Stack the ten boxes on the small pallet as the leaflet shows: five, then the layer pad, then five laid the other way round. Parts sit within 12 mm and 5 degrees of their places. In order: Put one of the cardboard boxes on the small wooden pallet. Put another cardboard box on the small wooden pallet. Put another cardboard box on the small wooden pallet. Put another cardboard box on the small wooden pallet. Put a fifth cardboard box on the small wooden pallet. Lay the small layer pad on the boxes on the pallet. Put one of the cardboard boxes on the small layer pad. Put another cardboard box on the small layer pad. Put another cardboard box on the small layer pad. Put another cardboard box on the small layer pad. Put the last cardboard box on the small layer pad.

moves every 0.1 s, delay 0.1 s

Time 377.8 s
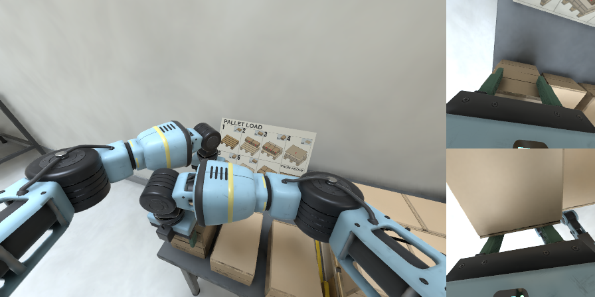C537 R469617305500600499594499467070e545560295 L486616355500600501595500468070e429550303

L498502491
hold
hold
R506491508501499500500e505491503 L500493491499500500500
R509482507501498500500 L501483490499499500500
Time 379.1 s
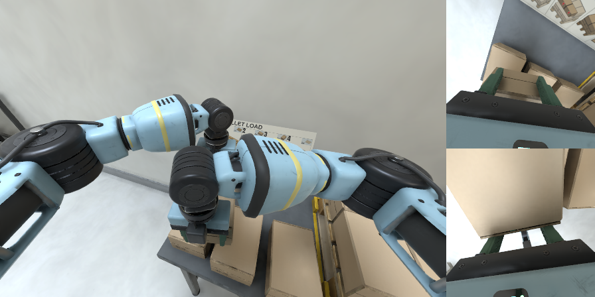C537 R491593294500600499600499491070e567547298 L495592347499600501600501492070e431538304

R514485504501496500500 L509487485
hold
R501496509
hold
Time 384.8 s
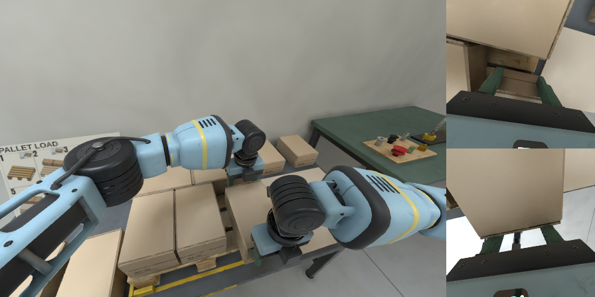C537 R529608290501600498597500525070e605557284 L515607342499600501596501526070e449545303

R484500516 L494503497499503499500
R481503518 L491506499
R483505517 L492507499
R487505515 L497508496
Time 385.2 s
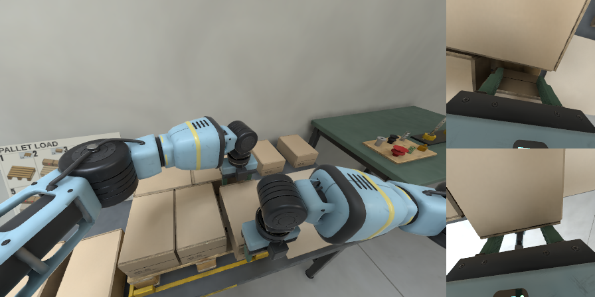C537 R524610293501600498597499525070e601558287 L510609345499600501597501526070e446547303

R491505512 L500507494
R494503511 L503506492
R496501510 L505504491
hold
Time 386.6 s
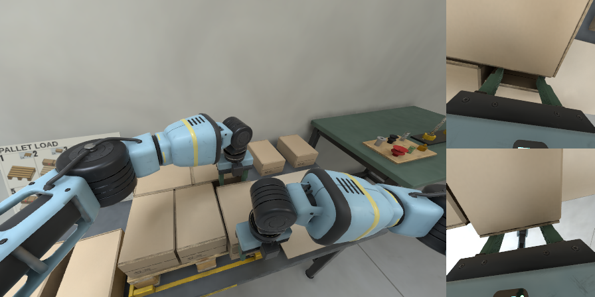C537 R521613295500600500597500524070e597561288 L508603348500600500597500524070e445543304

R497499512 L498486507
R496499514 L498493510
R497499512 L498496512
R498500509 L497499511
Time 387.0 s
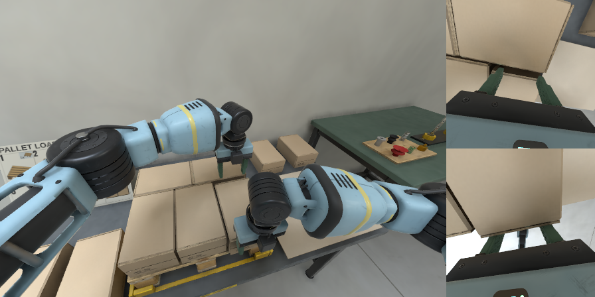C537 R520613299500600499597500525070e596560289 L507597351500600500597500524070e447541303

R498499506 L497500510
R500496501 L498500507
R501491497
R501478495e502486502 L500500501
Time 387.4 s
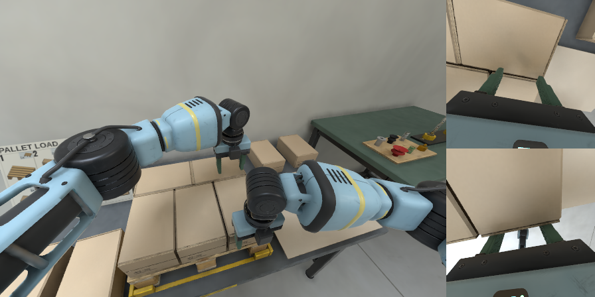C537 R520612301500600500597500525070e595560289 L506597355500600500597500524070e449541303

R501467495
R501467497
R500475499
R500487500
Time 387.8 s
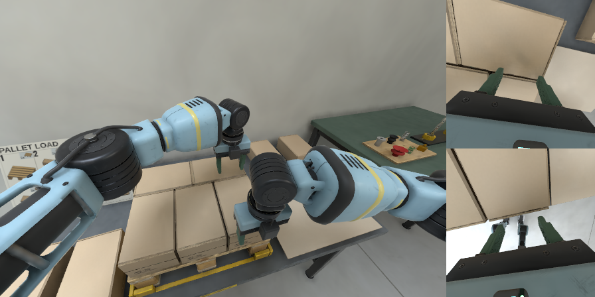C537 R520600299500600500597500524070e596553290 L506597355500600500597500524070e449541303

R500496500
hold
hold
B498499502
B491494509
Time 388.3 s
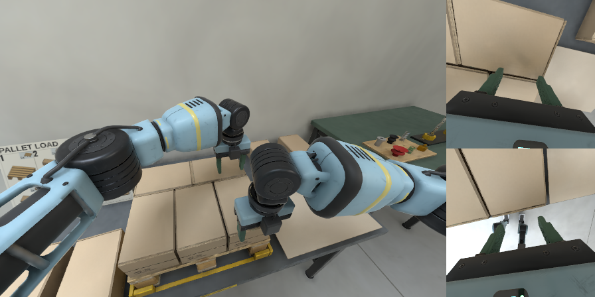C537 R520597299500600500597500525070e596552291 L506597355500600500597500524070e449541303

R500500499 B481486518
B471479527
B464473534
B459469540
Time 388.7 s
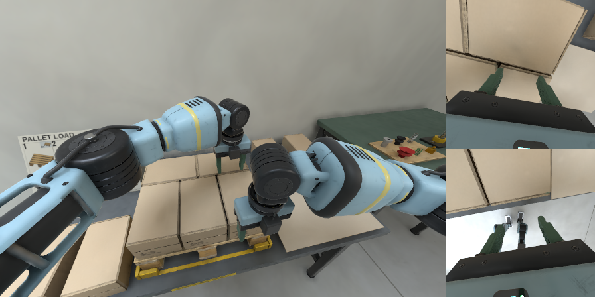C537 R520597299500600499597500525070e596552291 L506597355500600500597500524070e449541306

B456466543
B454465544
B455466543
B459469540
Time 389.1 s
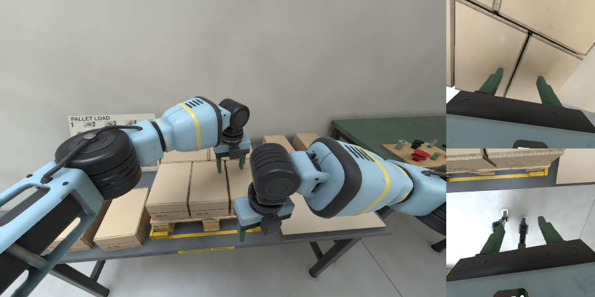C537 R520597299500600500597500525070e595552291 L506597355500600500597500524070e449541303

B465473535
B472479528
B480485520
B489492511
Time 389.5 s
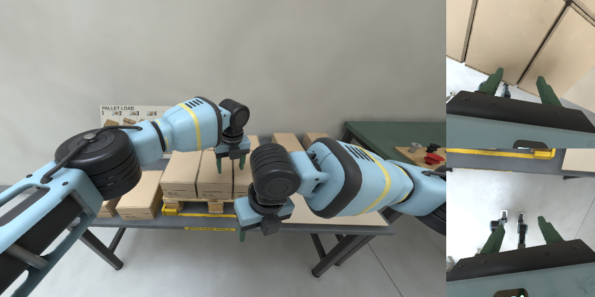C537 R520597299500600500597500525070e595552291 L506597355500600500597500524070e449541304

hold
hold
hold
hold
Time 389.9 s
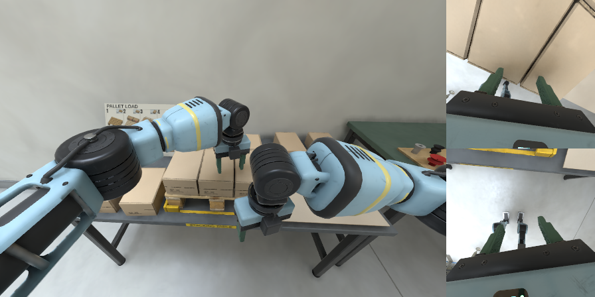C537 R520597299500600500597500525070e596552290 L506597355500600500597500524070e449541303

hold
hold
hold
R506504504503497500500 L495499497500501500500
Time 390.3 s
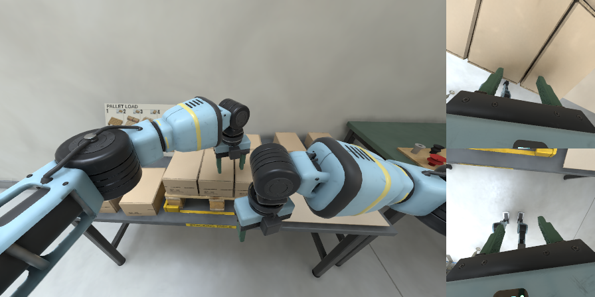C537 R520597299500600500597500525070e596552291 L506597355500600500597500524070e449541303

R513508507508494499495 L489496493
R519511509511491499500 L484494491500502500500
R522513512513489498494 L481494489500502500500
R524515513514489497500 L479494488500502500500
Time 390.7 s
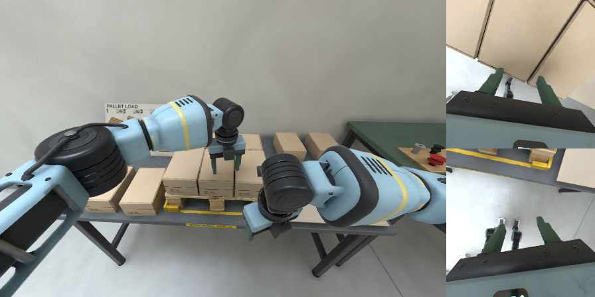C537 R526601303501599512594495535062e601552288 L501595352500600500598500521070e442540304

R525515513514489497497 L479493488499503500500
R525514513514489496500 L479493488499503500500
R526514514514489495497 L480493488499503500500
R526514514514489495500 L479493488e475494497
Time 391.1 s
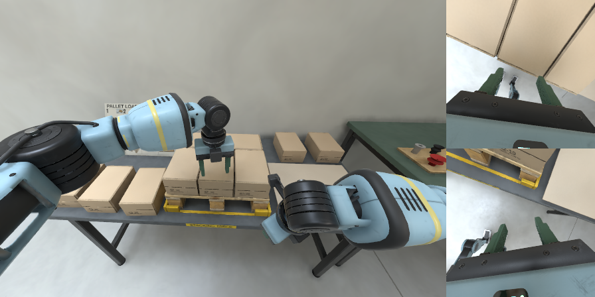C537 R539608309502593536585479549056e614555279 L490592346500600500599500517070e426539304

R526514513514489495497 L479493488500502500500e475493496
R527513513515490494500 L479493488500503500500e475495495
R528513513515490493497 L479493488500503500500
R528513512514491493500e520502476 L479493488499503500500
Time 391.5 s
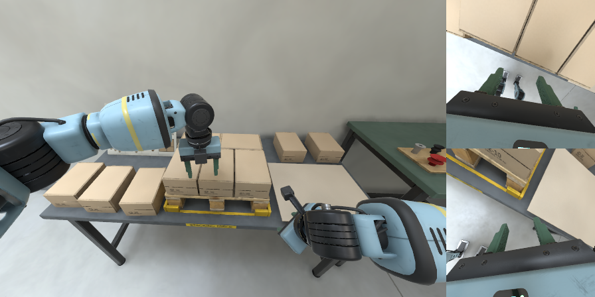C537 R549613314503584554575462554050e621556271 L482589341500600501599500513070e417536302

R529513510514491492497 L480493488499503500500
R530513507514491492500 L480493488
R530513504514492492497 L479494488500502500500
R530512503514493491500 L479493488500503500500
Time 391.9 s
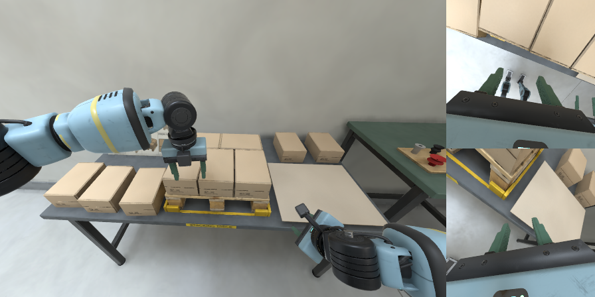C537 R564620319504569573560440553044e632559257 L471586335500600501600500509070e404535298

R529512501514493490497 L479493488499503500500
R529512501515493490500 L479493488499503500500
R529512500515493489496e509503479 L479493488
R528512500514494489500e506503484 L480493488500502501500
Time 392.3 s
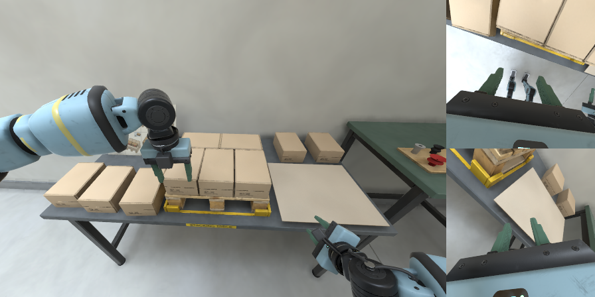C537 R576625319505553585546424545037e636561248 L463583330500600500600500505070e397535294

R527511500514495489497e504505486 L480493488500503501500
R527512500514496489500e502507489 L479493488500503500500
R526512500514496489497e500508493 L479494488499503500500
R525512499514496488500 L479494488499502500500
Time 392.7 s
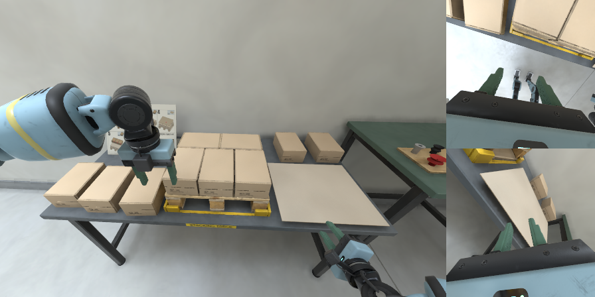C537 R589631319505531595526408528031e638564241 L453580324500600500600500501070e386534288

R524511499514497488497 L479493489500502500500
R523511499514498488500 L479493488500503500500
R523511500514498488500 L480493488
R519509500512499490500 L483494491499502500500
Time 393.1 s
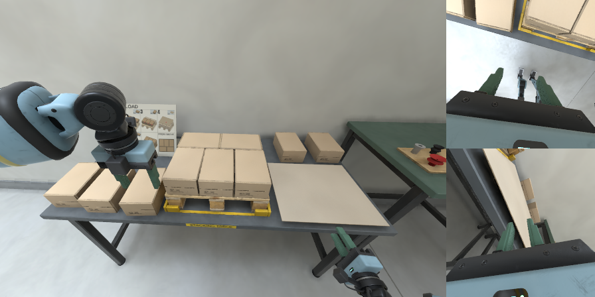C537 R599636318505512599509401511028e637568241 L445577320500600500600500497070e380533282

R513507500509500493500 L488496493500502500500e491496490
R507504500504500496500 L493498496
R503502499501500499500
R501500500
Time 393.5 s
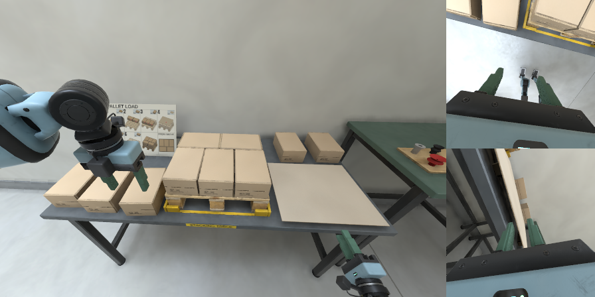C537 R604638318505500600500400500028e634572242 L440576317500600500600500495070e375532278

hold
hold
hold
R501502507
R502504515
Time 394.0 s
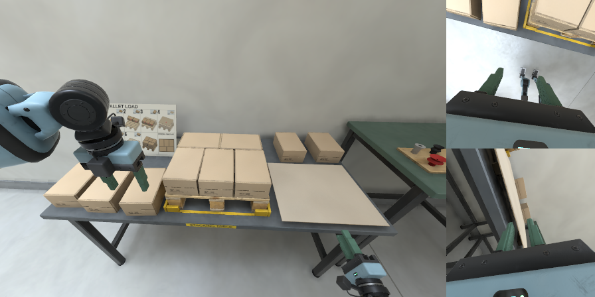C537 R604638318505500600500400500028e634573242 L440576317500600500600500495070e375532278

R502504521e494503513
R501503524e493502515
R501502524
R501501520
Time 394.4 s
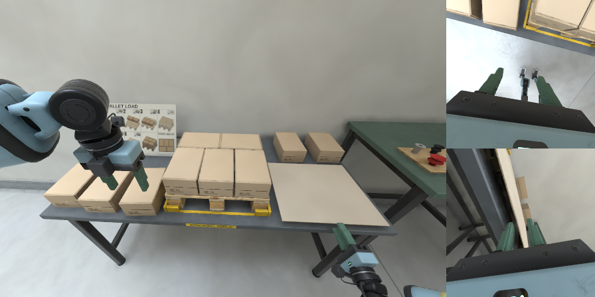C537 R604640327505500600500400500028e632574247 L440575317500600500600500495070e375532278

R501500514
R501499510
R500500505
hold
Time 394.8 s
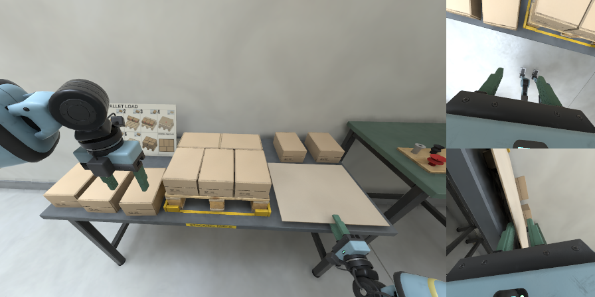C537 R605640334505500600500400500028e630575250 L440575317500600500600500495070e375532278

hold
R500500500500500500472
hold
hold
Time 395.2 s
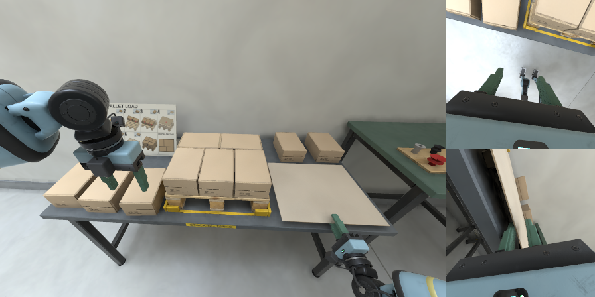C537 R605640334505500600500400500008e630575250 L440576317500600500600500495070e375532278

hold
hold
hold
R500492499
R499482498
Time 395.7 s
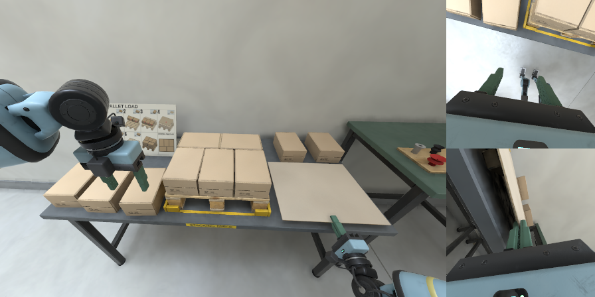C537 R605640334505501600500400501002e630574249 L440576317500600500600500495070e375532278

R497471498
R493463498
R488455500e512476491
R484452501
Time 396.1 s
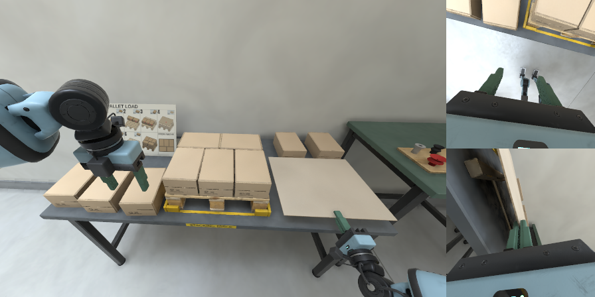C537 R603628333505501600500400501002e635568245 L440575317500600500600500495070e375532278

R483451502
R483451502
R481454502
R476460503
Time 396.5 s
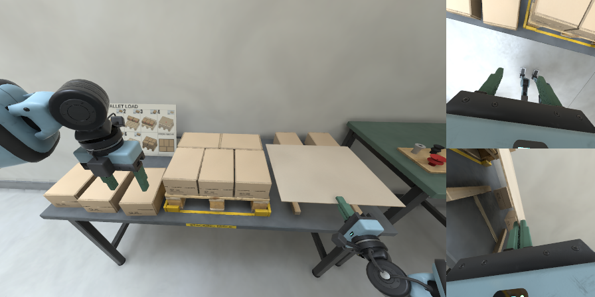C537 R596607334505501600500400501002e639559241 L440576317500600500600500495070e375532278

R466474504e494498518
R457487504e486506532
R451495505e480513538
R449499505e475517540
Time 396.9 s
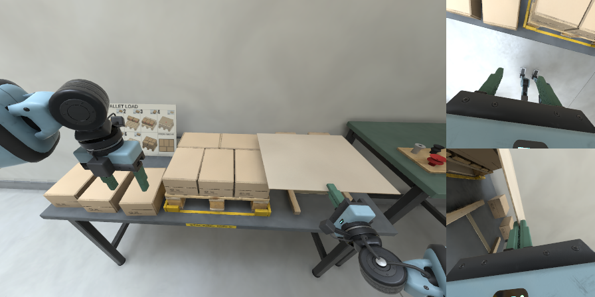C537 R581595335505501600500400501002e637557247 L440576317500600500600500495070e375532278

R448500505e471518540
R449500505e467519538
R448500505e463518537
R448499504e460517534
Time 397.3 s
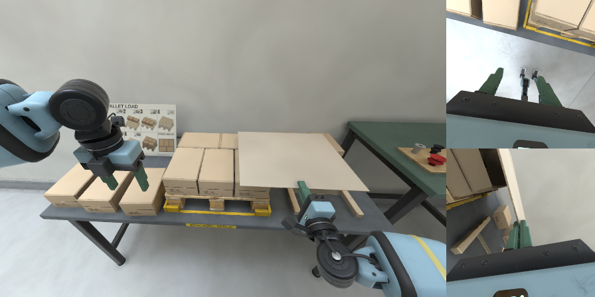C537 R559595338505501600500400501002e625565264 L440575317500600500600500495070e375532278

R449499504e458515531
R448500504e455516528
R448500505e453515525
R448500505e452513521
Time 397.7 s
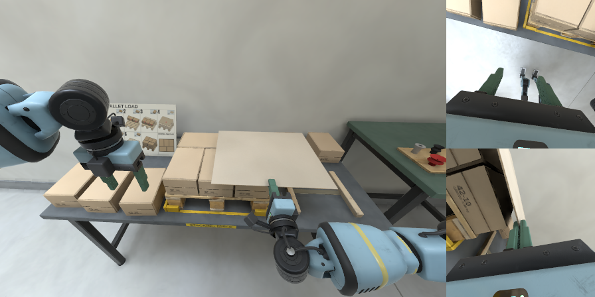C537 R536595340505500600500400500002e606572279 L440575317500600500600500495070e375532278

R448499505e451512517
R448500504500500500500e450510514
R449499504e450508512
R450499504e452506508
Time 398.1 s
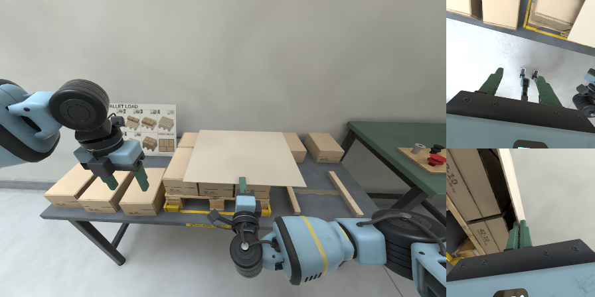C537 R513595342505500600500400500002e584578287 L440576317500600500600500495070e375532278

R458500503e459505505
R468499503e469503502
R483500501e483502501
R495500500
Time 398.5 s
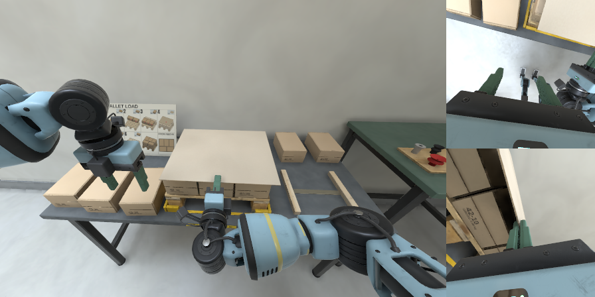C537 R493594344505500600500400500002e565580289 L440575317500600500600500496070e375532278

hold
hold
R500506500
R500512500
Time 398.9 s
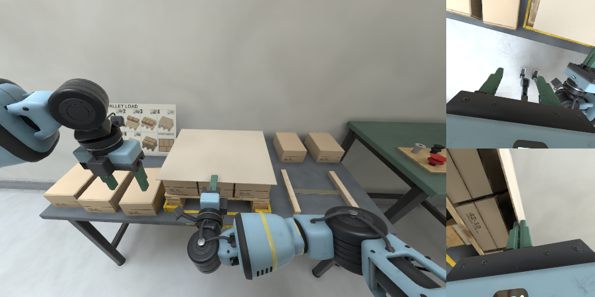C537 R493595344505500600500400500002e565580289 L440575317500600500600500495070e375532278

R501516500501499500500
R501516500
R501514500
R500509500500500500514
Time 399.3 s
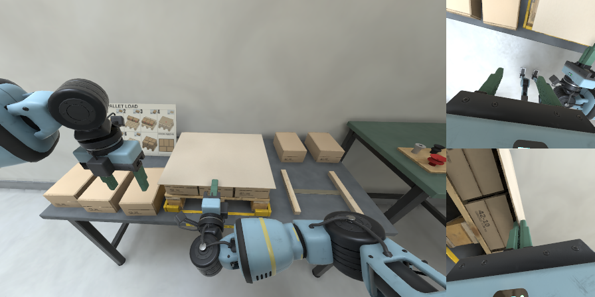C537 R493601344504500600500400500002e565583288 L440575317500600500600500495070e375532278

hold
hold
hold
R500500499
R499500493
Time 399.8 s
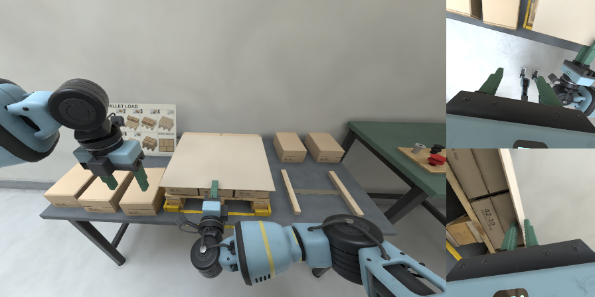C537 R493603344504500600500400500016e565584287 L440575317500600500600500495070e375532278

R499500486e500500499
R499498482e500500499
R499496483e500501499
R500495492
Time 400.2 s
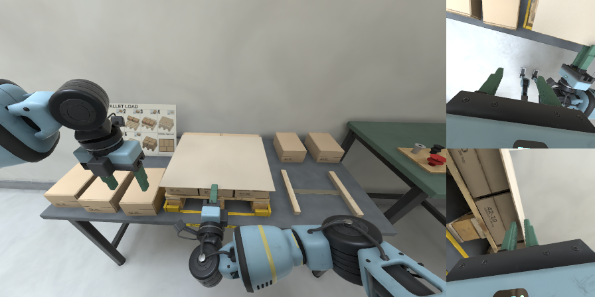C537 R493603339504500600500400500016e565584287 L440576317500600500600500495070e375532278

R500492504
R501494515
R501498520
R501500520
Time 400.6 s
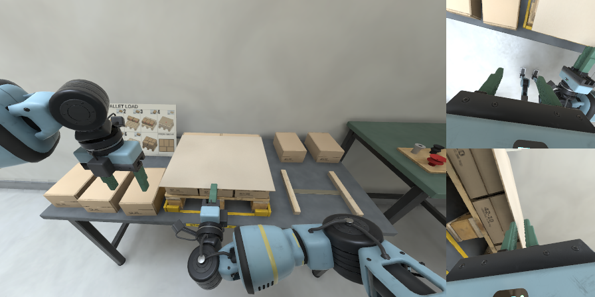C537 R493601340504500600500400500016e565583287 L440576317500600500600500495070e375532278

R501500516
R501498508
R500497501
R500495494
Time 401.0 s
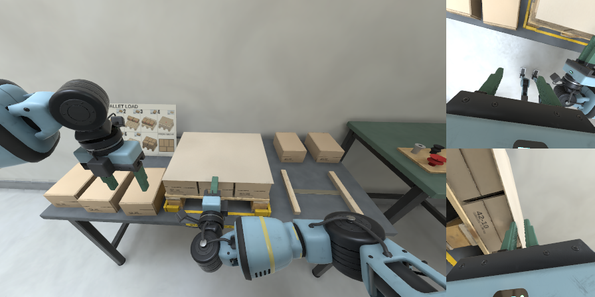C537 R493600346504500600500400500016e565582288 L440576317500600500600500495070e375532278

R500493490e501496502
hold
R500499498
hold
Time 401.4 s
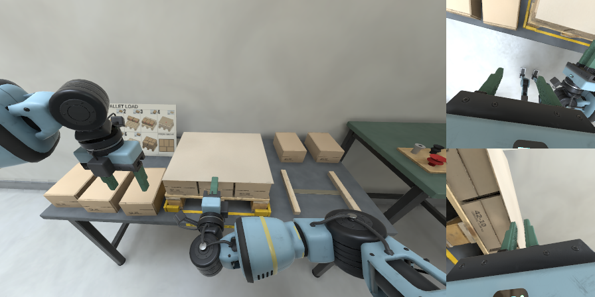C537 R493598344504500600500400500016e566581289 L440576317500600500600500495070e375532278

hold
R500492500499500501500
R502484500497500502503 L501501501
R506485499495500505500 L504502502
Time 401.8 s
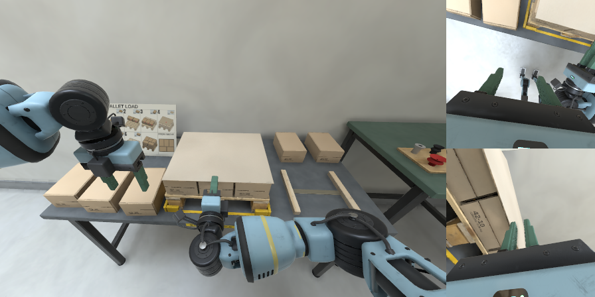C537 R493595343504502600502400502019e567580289 L440576317500600500600500495070e375533278

R510492498492501509504 L506504503
R513498498489501512500 L507505503
R514501498487502513503 L507506503
R514502497487503513500e514503497 L507506504
